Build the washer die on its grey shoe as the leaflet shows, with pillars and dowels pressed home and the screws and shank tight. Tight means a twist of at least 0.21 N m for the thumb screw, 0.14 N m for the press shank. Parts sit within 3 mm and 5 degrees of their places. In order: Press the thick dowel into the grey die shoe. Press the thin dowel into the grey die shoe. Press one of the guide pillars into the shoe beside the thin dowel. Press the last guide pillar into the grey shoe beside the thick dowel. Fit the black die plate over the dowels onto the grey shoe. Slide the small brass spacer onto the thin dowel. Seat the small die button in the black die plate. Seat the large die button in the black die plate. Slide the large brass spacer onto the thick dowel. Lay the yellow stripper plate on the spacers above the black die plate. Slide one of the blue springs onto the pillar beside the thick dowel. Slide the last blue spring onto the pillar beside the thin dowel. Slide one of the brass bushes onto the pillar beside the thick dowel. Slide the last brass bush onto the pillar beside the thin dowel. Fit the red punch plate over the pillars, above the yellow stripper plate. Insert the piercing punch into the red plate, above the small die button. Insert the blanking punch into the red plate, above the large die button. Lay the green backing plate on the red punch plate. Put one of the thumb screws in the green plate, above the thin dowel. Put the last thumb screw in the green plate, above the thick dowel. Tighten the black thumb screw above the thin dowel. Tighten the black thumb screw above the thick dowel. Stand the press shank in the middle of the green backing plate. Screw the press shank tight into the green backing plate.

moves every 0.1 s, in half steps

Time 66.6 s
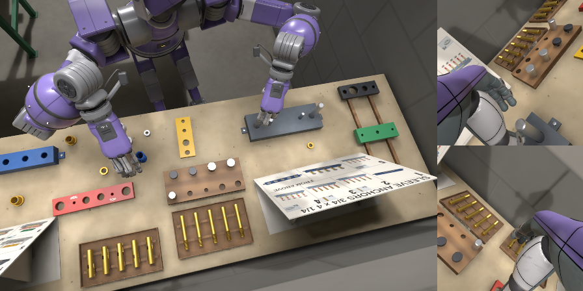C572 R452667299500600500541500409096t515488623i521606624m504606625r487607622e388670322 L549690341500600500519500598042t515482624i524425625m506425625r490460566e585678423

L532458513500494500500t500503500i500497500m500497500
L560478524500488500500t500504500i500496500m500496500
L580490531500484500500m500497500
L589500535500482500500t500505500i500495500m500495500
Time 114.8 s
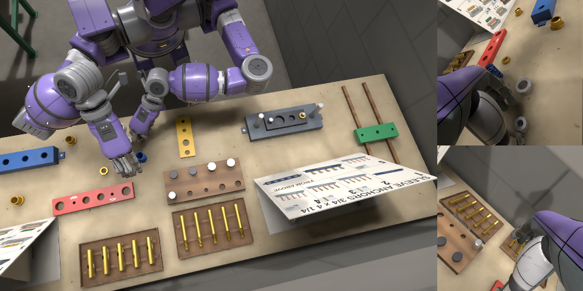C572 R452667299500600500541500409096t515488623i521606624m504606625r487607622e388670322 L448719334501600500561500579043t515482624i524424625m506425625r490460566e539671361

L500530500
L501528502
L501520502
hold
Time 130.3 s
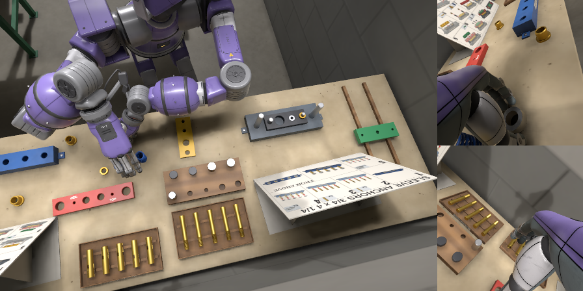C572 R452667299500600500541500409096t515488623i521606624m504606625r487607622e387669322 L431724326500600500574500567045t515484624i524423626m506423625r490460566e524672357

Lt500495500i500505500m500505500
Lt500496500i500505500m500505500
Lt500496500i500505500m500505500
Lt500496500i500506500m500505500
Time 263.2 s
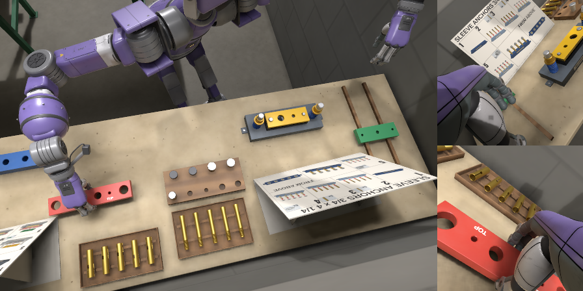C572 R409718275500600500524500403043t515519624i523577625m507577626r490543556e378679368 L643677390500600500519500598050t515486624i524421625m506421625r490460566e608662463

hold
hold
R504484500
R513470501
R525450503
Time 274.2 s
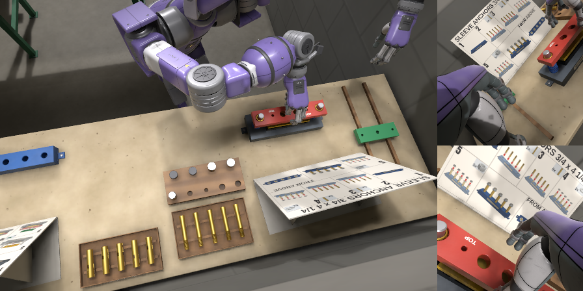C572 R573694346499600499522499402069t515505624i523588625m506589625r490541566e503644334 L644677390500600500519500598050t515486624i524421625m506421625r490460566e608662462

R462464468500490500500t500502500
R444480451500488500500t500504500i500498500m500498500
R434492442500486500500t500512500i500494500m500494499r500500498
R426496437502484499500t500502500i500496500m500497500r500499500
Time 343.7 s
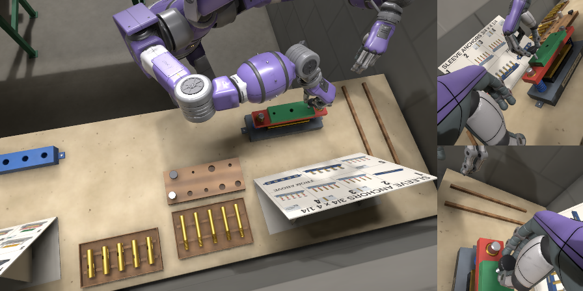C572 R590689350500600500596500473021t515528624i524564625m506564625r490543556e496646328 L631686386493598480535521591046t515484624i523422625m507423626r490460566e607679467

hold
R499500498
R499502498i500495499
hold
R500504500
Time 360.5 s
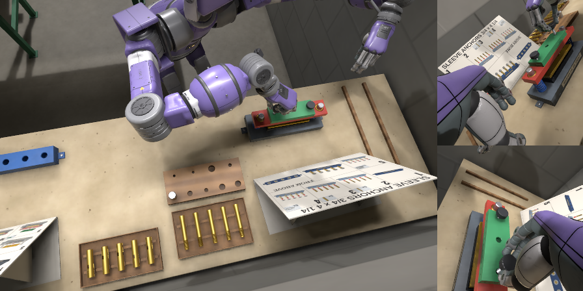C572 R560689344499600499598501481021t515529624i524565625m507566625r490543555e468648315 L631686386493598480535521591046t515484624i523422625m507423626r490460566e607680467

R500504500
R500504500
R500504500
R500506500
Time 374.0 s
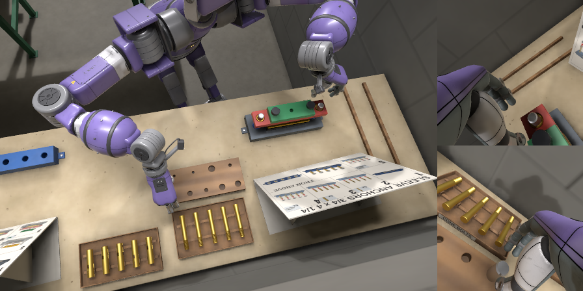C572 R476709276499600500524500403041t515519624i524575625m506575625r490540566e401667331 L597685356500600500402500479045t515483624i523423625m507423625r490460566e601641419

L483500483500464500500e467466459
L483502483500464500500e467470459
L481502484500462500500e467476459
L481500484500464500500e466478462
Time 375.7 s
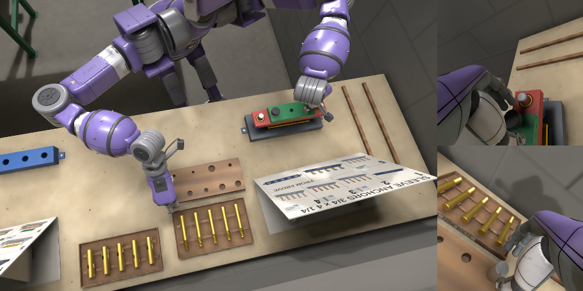C572 R476708276499600500524500403041t515519624i524575625m506575625r490540566e400667331 L590694350500600500428500430044t515483624i523423625m507424625r490460566e589633403

Lt500489500i500512500m500512500
Lt500489500i500512500m500513500
Lt500490500i500505500m500506500
Lt500503500i500506500m500501499
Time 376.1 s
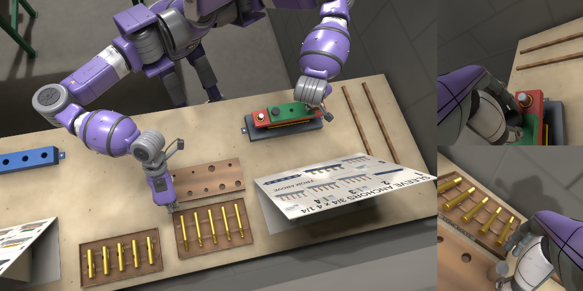C572 R476708276499600500524500403041t515519624i524575625m506575625r490540566e400667331 L590694350500600500428500430023t515474625i524436626m507436626r490460566e589633403

Lt500496499i500503499m499504498
Lt501490497i499505498m499507497r500500497
L499500498500502500500t501486497i499505498m500507498
L499500498500512500500r500500497
L499500498500524500500i499506498m500508497r500500497
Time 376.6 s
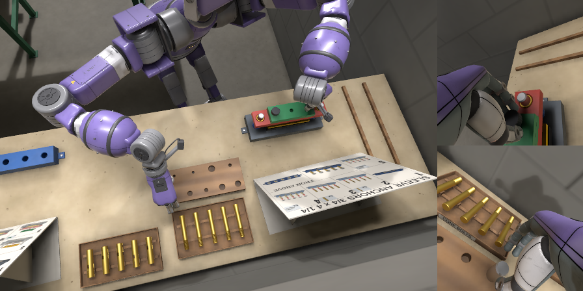C572 R476708276499600500524500403041t515519624i524575625m506575625r490540566e400667331 L590694350500600501427500431021t515473624i524437625m506436626r490460563e589633403

L500500500500540500500t501487496i499507498
L500500500500554500500r500500497
L500500500500566500500r500499497e518490540
L500500500500570500500t500486496i499507498e521492548
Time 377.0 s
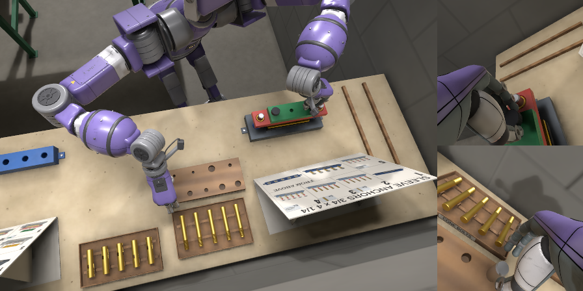C572 R476708276499600500524500403041t515519624i524575625m506575625r490540566e400667331 L590694350500600501407500462021t516473624i524437625m506437625r490459559e592632409

L499500498500572500500r500499497
L499500498498572501500e538524554
L499502498499574503500e548542557
L500502500501572502500r500499499e546552557
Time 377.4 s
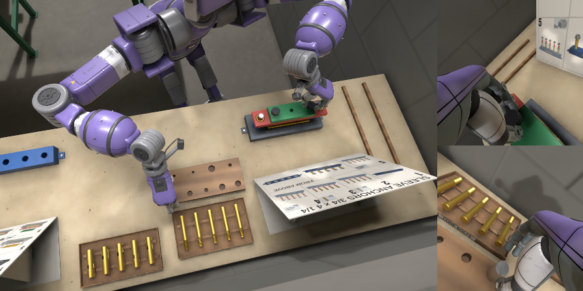C572 R476708276499600500524500403041t515519624i524575625m506575625r490540566e400667331 L591694350500600500400500507021t516473624i524437625m506437625r490458557e599636420

L500502500500572500500e541556557
L500502500500572500500e537554561
L500502500498570501500e531554559
L500502500501572502500
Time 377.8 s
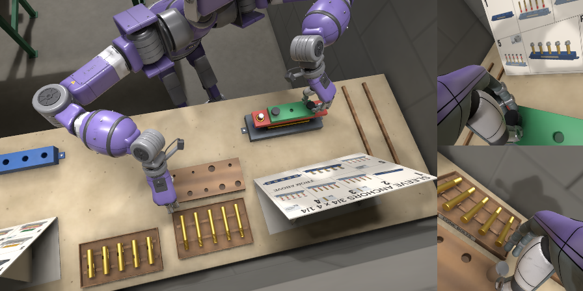C572 R476708276499600500524500403041t515519624i524575625m506575625r490540566e400667331 L591694350501600500421500561021t516473624i524437625m506437625r490457556e607647432

L500502500501572502500
L500502500500572500500
L501500502500572500500
L501500502500572500500
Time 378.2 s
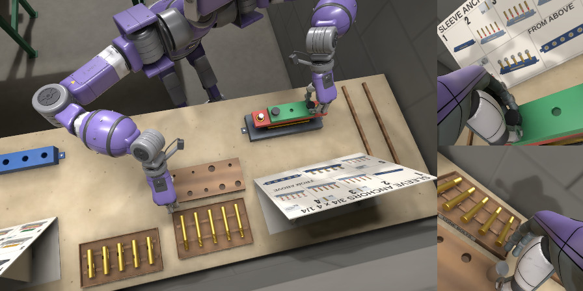C572 R476708276499600500524500403041t515519624i524575625m506575625r490540566e400667331 L590694350501600500455500589021t516473624i524437625m506437625r490457556e609654442

L500500500501572502500
L501500502501572502500t498486496r500499500e502514512
L502500499501572502500e502512506
L502500499500572500500e503512490
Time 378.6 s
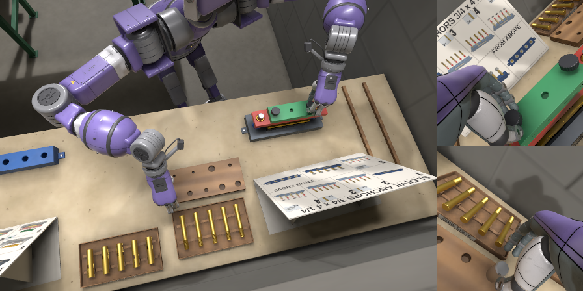C572 R476708276499600500524500403041t515519624i524575625m506575625r490540566e400667331 L590694350500600500512500599021t516473624i524437625m506437625r490457556e610657445

L502500499500574500500e503514480
L502502499500572500500
L503500501500574500500
L502500499500572500500
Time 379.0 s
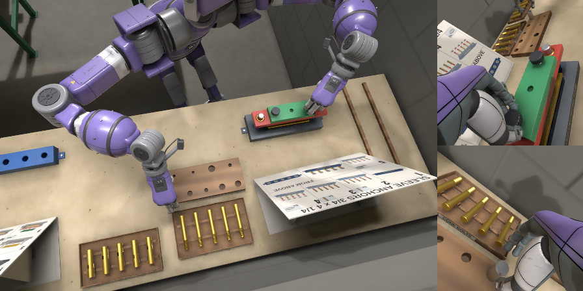C572 R476708276499600500524500403041t515519624i524575625m506575625r490540566e400667331 L590694350500600499559500581021t516473624i524437625m506437625r490457556e611660440

L502502499502574499500
L502502499502572499500e492500435
L502502499502574499500e488498432
L503500501502574499500e484498431
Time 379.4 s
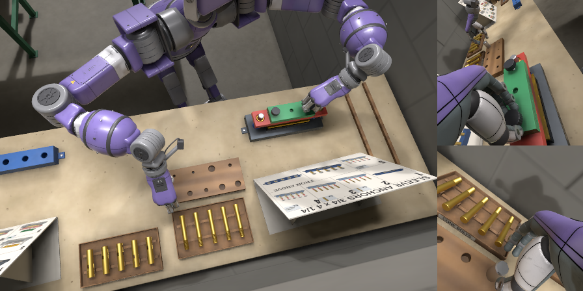C572 R476708276499600500524500403041t515519624i524575625m506575625r490540566e400667331 L590694350500600499591501541021t516472624i524437625m506437625r490457556e609661428

L503502501502574499500e481492428
L502502499502574499500e475488426
L502502499502574499500e472490429
L502502499501572497500
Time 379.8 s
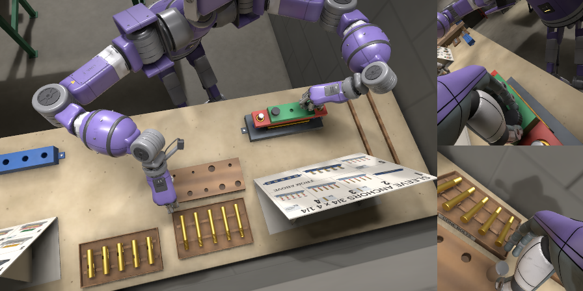C572 R476709276499600500524500403041t515519624i524575625m506575625r490540566e401667331 L590694350498600499599501490021t516472624i524436625m506436625r490457556e605660414

L502502499503568497500e470490439
L499502498503562497500e468468450
L499502498503550497500e468448463
L500502500501536497500e474450478
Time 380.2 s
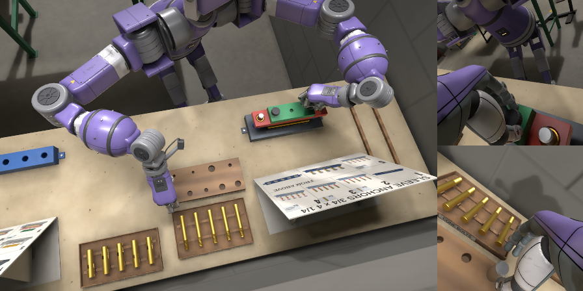C572 R476708276499600500524500403041t515519624i524575625m506575625r490540566e401667331 L590694350499600499588501452021t516472624i524436625m506437625r490457556e599655404

L502500499501520497500e483470489
Le493488492
hold
Lt498487497i499509498
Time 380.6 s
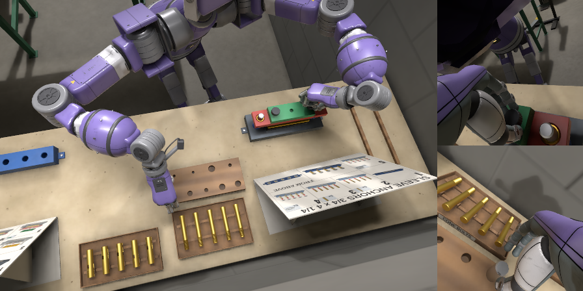C572 R476708276499600500524500403041t515519624i524575625m506575625r490540566e400667331 L590694350499600500581500442021t516472624i524436625m506436625r490457556e597651403

Lt498490498i499507498m500506498
Lt499497499i500502499m500502499
Lt501500500i500499500m500499500
Lt500501500i500499500m500499500
Lt500502500i499498500m500499500
Lt500503500i499498500m500498500
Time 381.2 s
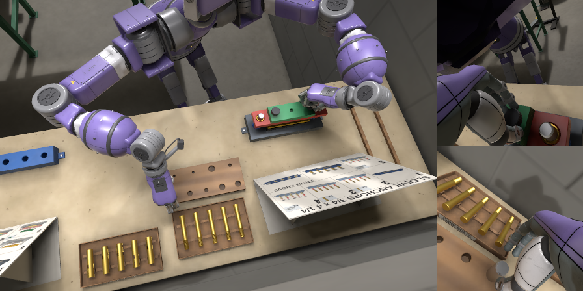C572 R476708276499600500524500403041t515519624i524575625m506575625r490540566e400667331 L590694350500600500581500442024t516473624i524434626m507434626r490457556e597651403

Lt500506500i499493500m500493500r500501501
Lt500508500i500490499m500489499r500502505
Lt500505500i500493499m500493499r500501505
Li500497500m500497500r500501505
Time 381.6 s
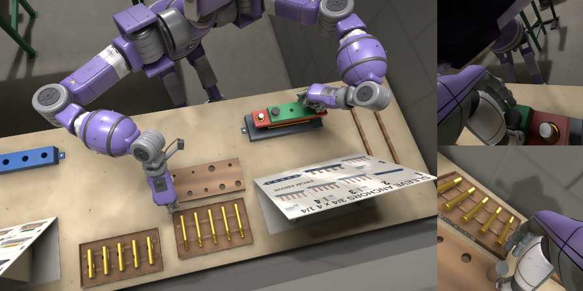C572 R476708276499600500524500403041t515519624i524575625m506575625r490540566e400667331 L590694350500600500581500442041t515481624i524425625m507424625r490458560e597651403

L500500500500498500500r500501505
L500500500500484500500r500501504
L500500500500466500500r500501503
L501500502500444500500e524498544
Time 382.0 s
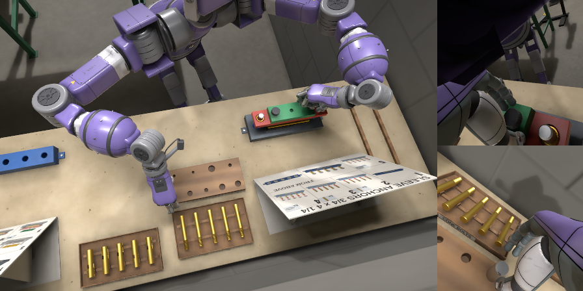C572 R476709276499600500524500403041t515519624i524575625m506575625r490540566e400667331 L590694350500600500588500452042t515481624i523425625m507424626r490459565e599651405

L501500502500424500500e529494564
L501500502500410500500e532492582
L500500500498402501500e536504591
L500496500498400501500e531508597
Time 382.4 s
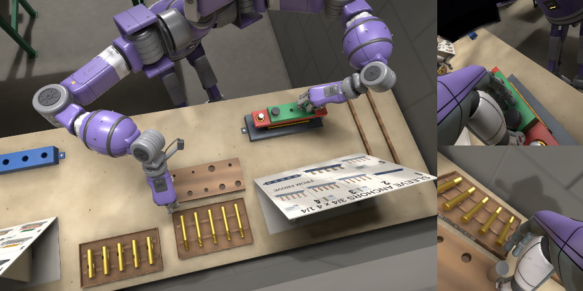C572 R476709276499600500524500403041t515519624i524575625m506575625r490540566e400667331 L590695350501600501600499501042t516481624i523425625m507424626r490460566e605650420

L501500502498400501500e523504598
L501500502498398501500
L500498500498396501500e511500588
L498498501498396501500e507506572
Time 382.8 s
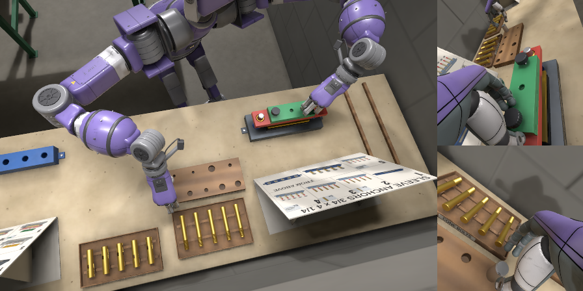C572 R476708276499600500524500403041t515519624i524575625m506575625r490540566e400667331 L590695350501600501568499574042t516481624i523425625m507424626r490460566e608651438

L500498500498398501500
L500500500498404501500
L498500501498404501500e497492520
L498500501499404498500e502512495
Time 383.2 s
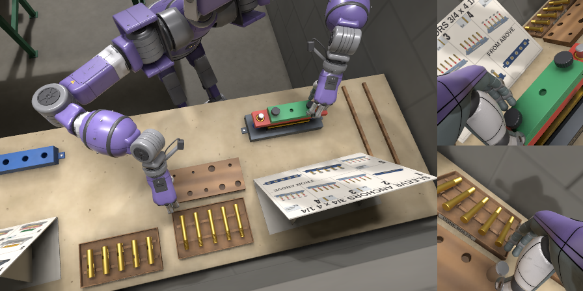C572 R476708276499600500524500403041t515519624i524575625m506575625r490540566e400666331 L590695350500600501504499600042t516481624i523425625m507424626r490460566e608649447

L500500500499402498500e505518470
L501500497500398500500
L499498496500396500500
L499500498500396500500
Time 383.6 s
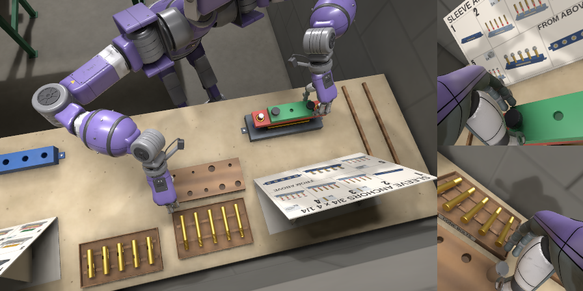C572 R476708276499600500524500403041t515519624i524575625m506575625r490540566e400666331 L591694350499600500438499579042t516481624i523425625m507424626r490460566e608649438

L500498500501398497500e475460413
L500500500501398497500e466462408
L499500498502398499500e460462408
L499502498502396499500e457472412
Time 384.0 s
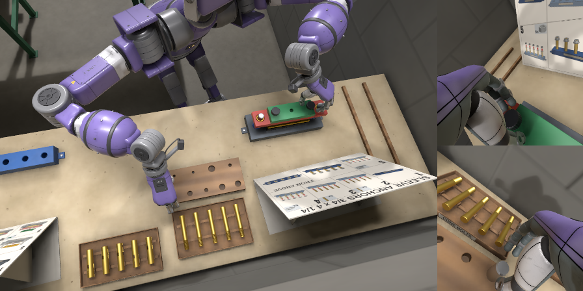C572 R476709276499600500524500403041t515519624i524575625m506575625r490540566e401667331 L591695350499600499402500519042t516481624i523425625m507424626r490460566e602642421

L500498500504396499500e455474417
L499502503504402500500e452472431
L498498501502410499500e450466444
L498500501502428499500e464480458
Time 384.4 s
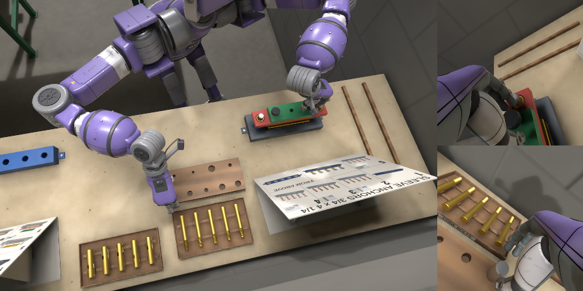C572 R476709276499600500524500403041t515519624i524575625m506575625r490540566e401667331 L590695350500600500413500451042t516481624i523425625m507424626r490460566e593636407

L500498500500446500500e476488471
L500500500500470500500e485494484
Le491496493
L500500500500498500500
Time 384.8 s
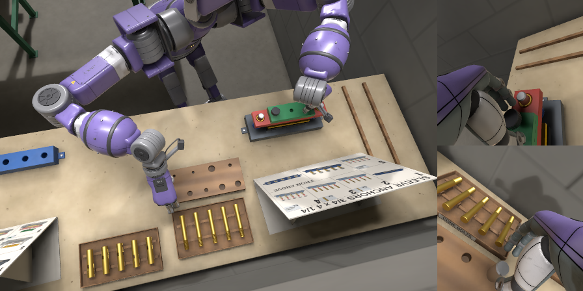C572 R476709276499600500524500403041t515519624i524575625m506575625r490540566e401667331 L590694350500600500428500430042t516481624i523425625m507424626r490460566e589635403

hold
Lt499499500i500502500m500502500
Lt499493500i500507500m500508500
Lt500489500i500512500m500512500
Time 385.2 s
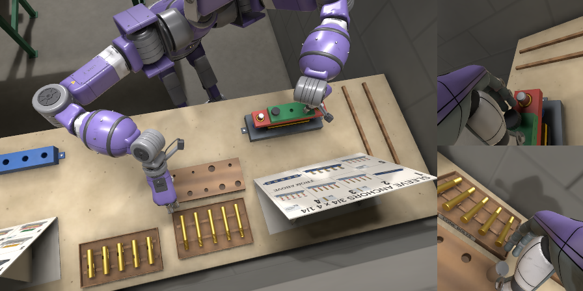C572 R476708276499600500524500403041t515519624i524575625m506575625r490540566e400667331 L590694350500600500428500430037t515479624i523427625m507427626r490460566e589635403

Lt500489500i500512500m500513500
Lt500491500i500506500m500506500
Lt500500499i500501500m500502499
Lt501494498i499503499m499504498r500500499
L500500500t501489497i499506498m499507497r500500497
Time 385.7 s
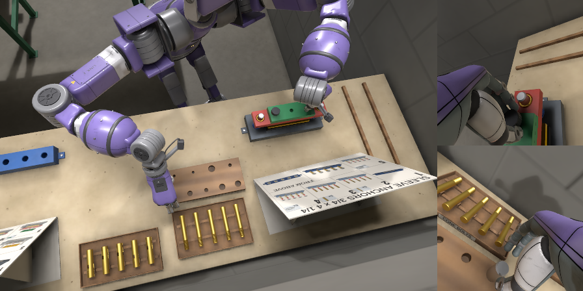C572 R476708276499600500524500403041t515519624i524575625m506575625r490540566e400667331 L590694350500600500428500430023t515473624i524436626m507435626r490460566e589635403

Lt501486496i499507497m499508496
L498500501500510500500r500500497
L498500501500522500500t501486496i499507498m500508497r500500497
L498498501500538500500
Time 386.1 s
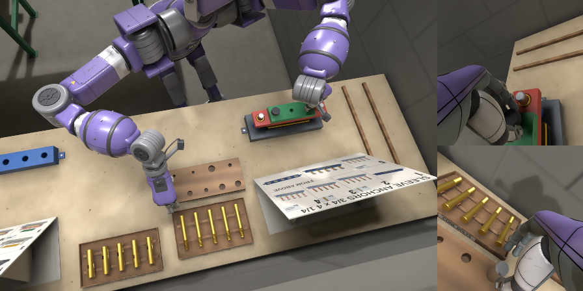C572 R476709276499600500524500403041t515519624i524575625m506575625r490540566e400667331 L590695350500600500425500434021t516472624i524436625m506436625r490460562e590634404

L500498500500550500500r500500497
L500498500500560500500
L500498500500566500500t499486496r500499497e519492544
L501498502500570500500e521494550
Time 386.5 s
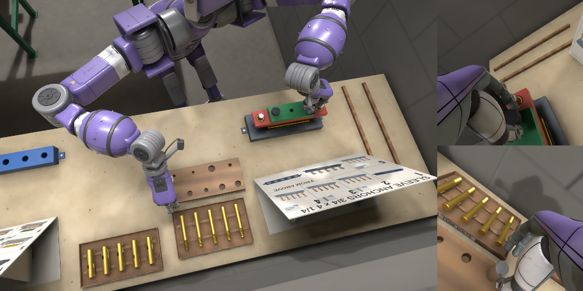C572 R476709276499600500524500403041t515519624i524575625m506575625r490540566e400667331 L590694350500600500404500471021t516472624i524437625m506436625r490459558e594633411

L501498502500572500500
L501500502500570500500r500499499e536524555
L501500502500570500500e541542557
L501500502500570500500e542552559
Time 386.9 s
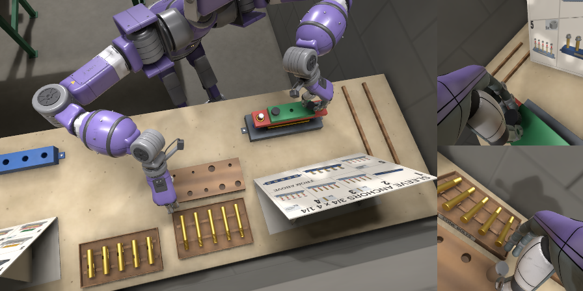C572 R476709276499600500524500403041t515519624i524575625m506575625r490540566e400667331 L590694350500600501402500522021t516472624i524437625m506436625r490458556e600637422

L501500502501570502500r500499499e540558559
L503500501501570502500e533552558
L503500501498570501500e526542561
L501500502498570501500e517532560
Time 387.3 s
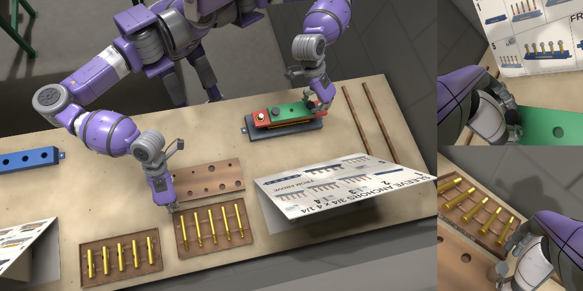C572 R476708276500600500524500403041t515519624i524575625m506575625r490540566e400667331 L590694350501600501425500566021t516472624i524437625m506436625r490457556e607647434

L503500501501572502500e513530555
L502500499501572502500e510528548
L502500499499570503500
L503500501499570503500t498486496
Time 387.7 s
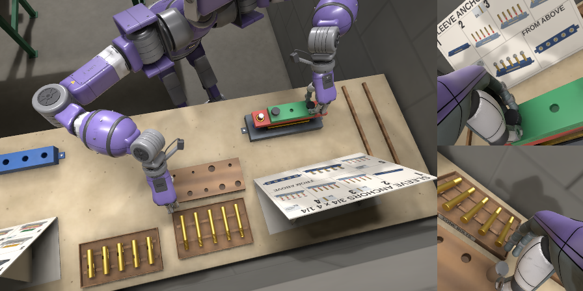C572 R476708276499600500524500403041t515519624i524575625m506575625r490540566e400667331 L590694350501600500468500595021t516472624i524437625m506436625r490457556e609653443

L502500499501570502500
L502500499501570502500
L502498499499570503500
L502500499499570503500e502512489
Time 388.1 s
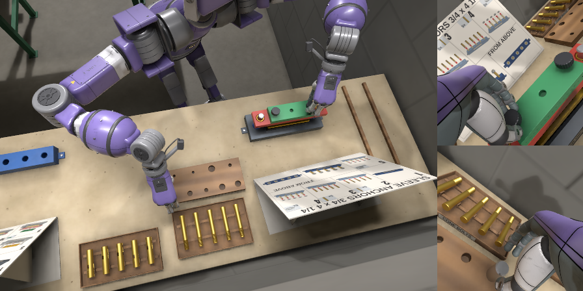C572 R476708276499600500524500403041t515519624i524575625m506575625r490540566e400667331 L590694350501600500517500599021t515472624i524437625m506436625r490457556e610658445

L502500499501572502500e501508476
L502500499500572500500e501510465
L502500499501572502500e500510457
L502500499501570502500
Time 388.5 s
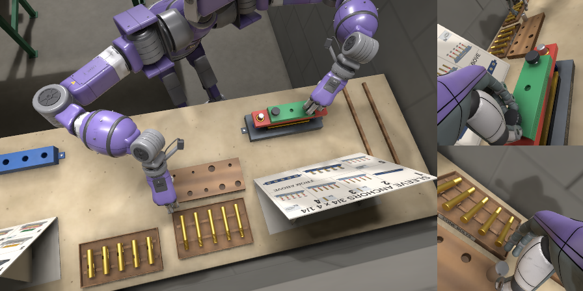C572 R476708276499600500524500403041t515519624i524575625m506575625r490540566e400667331 L590694350501600499563500577020t515472624i524437625m506436625r490457556e610659439

L502502499503570501500
L502502499503572501500
L502502499503572501500
L502502499501572502500e485498433
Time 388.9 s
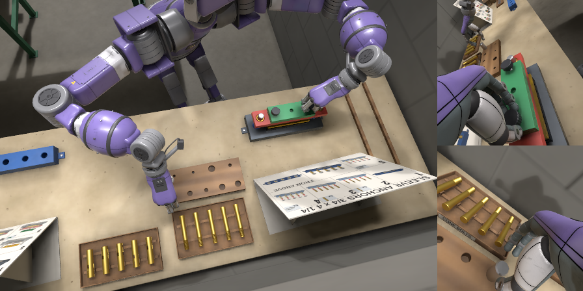C572 R476708276499600500524500403041t515519624i524575625m506575625r490540566e401667331 L590695350500600500593500538020t515472624i524437625m506436625r490457556e609661427

L502502499501572502500e480490433
L501502497502572499500e475488430
L499502498502572499500e473492431
L499500498502568499500
